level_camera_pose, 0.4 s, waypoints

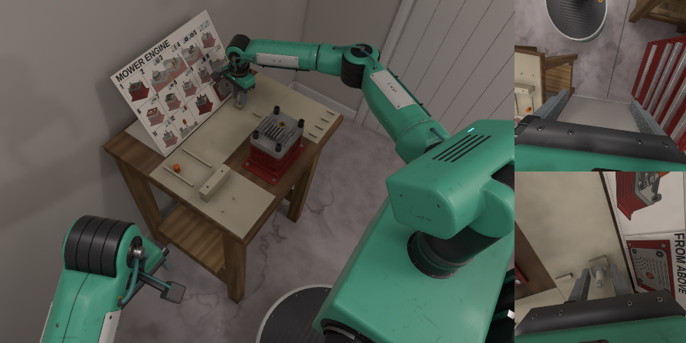R -26 932 934, 0 100 -1, -71 0 70, 36. L -173 642 170, 0 100 0, -58 0 -82, 110. Base. Camera 971, 4 83 55, 100 -4 0
R493733483500600499429500570036 L457660292500600500442500418110 B500500500

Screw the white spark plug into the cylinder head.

R494734483500600500429500570000
